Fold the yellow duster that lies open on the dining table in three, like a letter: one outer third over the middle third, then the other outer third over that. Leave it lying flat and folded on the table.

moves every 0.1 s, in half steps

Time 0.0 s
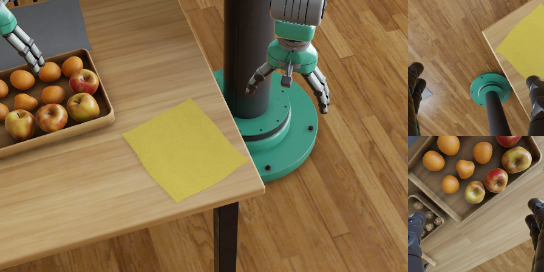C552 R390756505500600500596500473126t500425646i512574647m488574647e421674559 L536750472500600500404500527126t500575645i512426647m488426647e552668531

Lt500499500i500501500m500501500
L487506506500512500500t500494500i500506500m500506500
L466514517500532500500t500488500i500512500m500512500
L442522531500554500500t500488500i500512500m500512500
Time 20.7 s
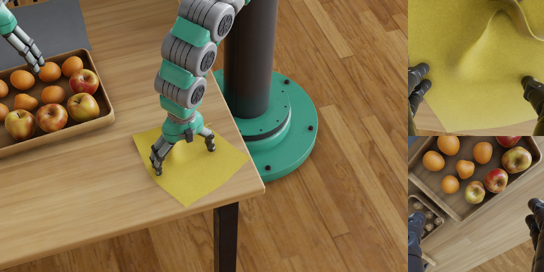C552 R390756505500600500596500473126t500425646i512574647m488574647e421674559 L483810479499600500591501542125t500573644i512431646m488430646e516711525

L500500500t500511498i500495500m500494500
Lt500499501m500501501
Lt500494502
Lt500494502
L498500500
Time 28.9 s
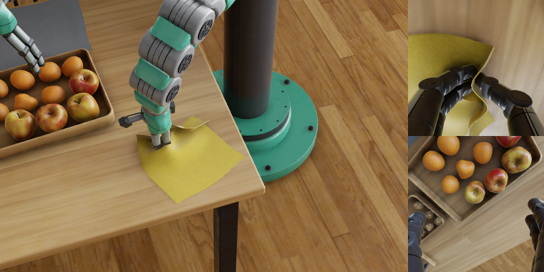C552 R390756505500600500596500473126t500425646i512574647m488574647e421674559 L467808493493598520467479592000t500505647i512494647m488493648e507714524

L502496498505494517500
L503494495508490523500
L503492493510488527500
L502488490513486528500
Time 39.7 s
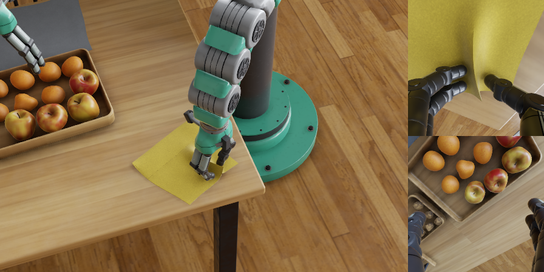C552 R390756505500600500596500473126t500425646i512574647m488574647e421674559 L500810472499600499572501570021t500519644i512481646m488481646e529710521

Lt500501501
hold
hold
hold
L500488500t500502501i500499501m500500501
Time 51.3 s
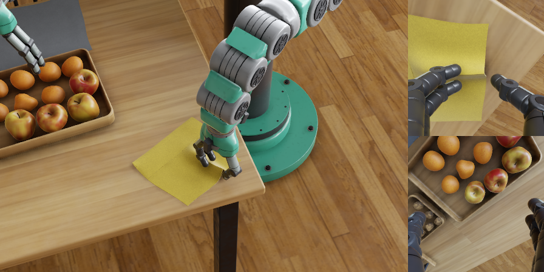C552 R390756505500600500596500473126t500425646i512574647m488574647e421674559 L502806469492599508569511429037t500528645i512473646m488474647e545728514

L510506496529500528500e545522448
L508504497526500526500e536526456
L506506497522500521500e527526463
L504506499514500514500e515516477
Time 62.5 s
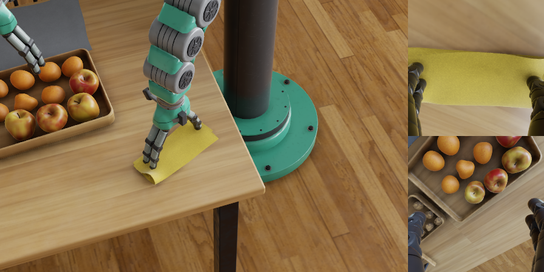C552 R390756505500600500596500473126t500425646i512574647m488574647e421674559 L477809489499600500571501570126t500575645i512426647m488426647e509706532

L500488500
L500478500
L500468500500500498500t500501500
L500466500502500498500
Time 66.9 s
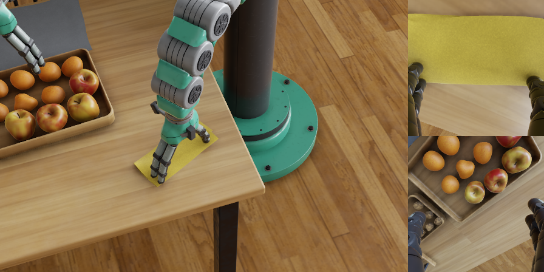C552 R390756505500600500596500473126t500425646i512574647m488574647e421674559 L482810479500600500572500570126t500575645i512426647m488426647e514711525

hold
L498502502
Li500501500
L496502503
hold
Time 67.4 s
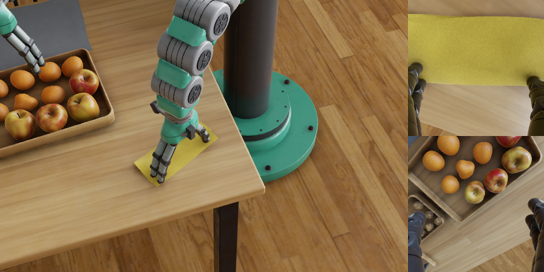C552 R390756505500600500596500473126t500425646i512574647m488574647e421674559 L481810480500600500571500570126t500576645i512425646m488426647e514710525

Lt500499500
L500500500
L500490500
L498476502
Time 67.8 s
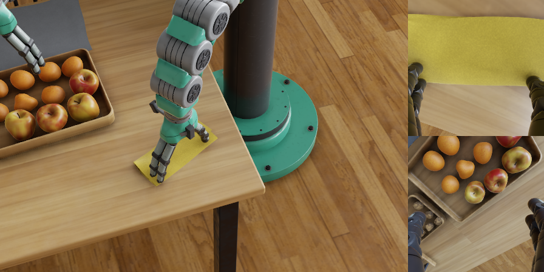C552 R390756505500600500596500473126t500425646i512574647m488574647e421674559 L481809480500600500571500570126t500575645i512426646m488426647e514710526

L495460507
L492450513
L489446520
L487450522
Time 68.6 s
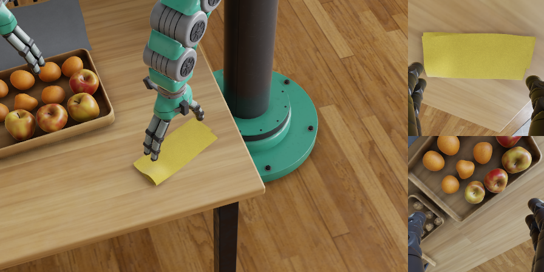C552 R390756505500600500596500473126t500425646i512574647m488574647e421674559 L479796484500600500571500570126t500575645i512426646m488426647e512700531

hold
L508476501
L521452505
L538434508t500501500
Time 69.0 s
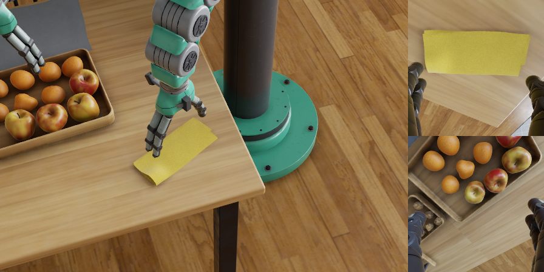C552 R390756505500600500596500473126t500425646i512574647m488574647e421674559 L481791485500600500571500570126t500575645i512426646m488426647e514696532

L554426510
L568430508
L578438508
L586448507
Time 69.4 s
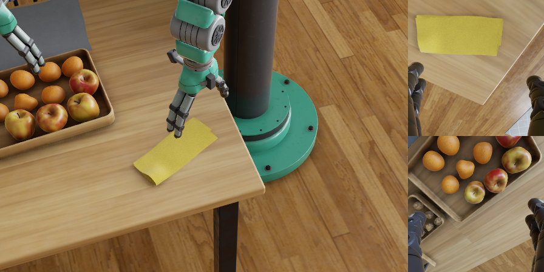C552 R390756505500600500596500473126t500425646i512574647m488574647e421674559 L492778487499600500571501570126t500576645i512426646m488426647e523681538

L588458504
L584470505
L574480505
L559488503
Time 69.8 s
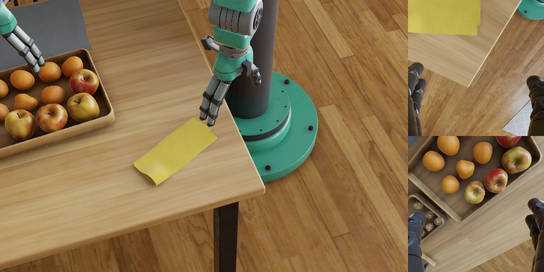C552 R390756505500600500596500473126t500425646i512574647m488574647e421674559 L512770488499600500572501570126t500576645i512426646m488426647e534672541

L543494501
L522498501
hold
hold
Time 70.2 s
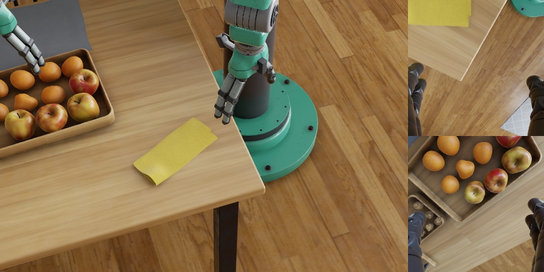C552 R390756505500600500596500473126t500425646i512574647m488574647e421674559 L518769488500600500572500570126t500576645i512426646m488426647e537670541

hold
hold
hold
hold
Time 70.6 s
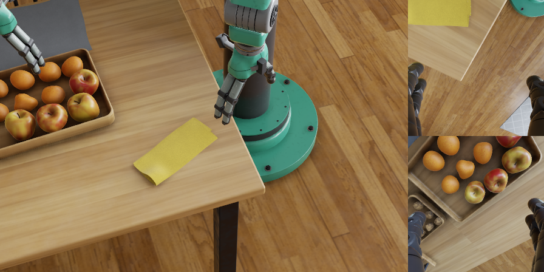C552 R390756505500600500596500473126t500425646i512574647m488574647e421674559 L518769488500600500571500570126t500576645i512426646m488426647e537671541

hold
hold
hold
hold
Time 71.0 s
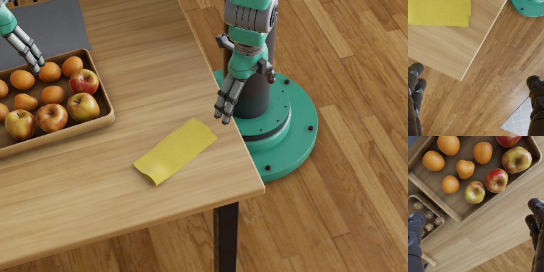C552 R390756505500600500596500473126t500425646i512574647m488574647e421674559 L518769488500600500571500570126t500576645i512426646m488426647e537671541

done
